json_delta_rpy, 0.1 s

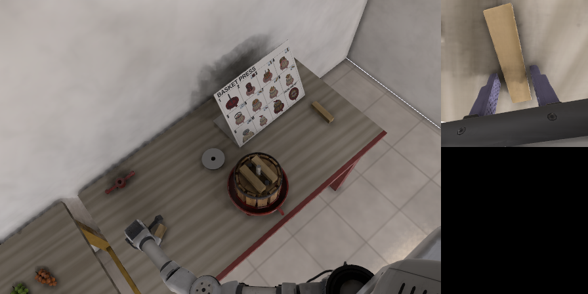R 804 338 745, 0 1 -100, -91 -42 0, 44. Base. Camera 360 211 2147, 38 -23 -90, -64 -77 -8

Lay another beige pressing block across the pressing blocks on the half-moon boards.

{"arm": {"grip": 0.04}}
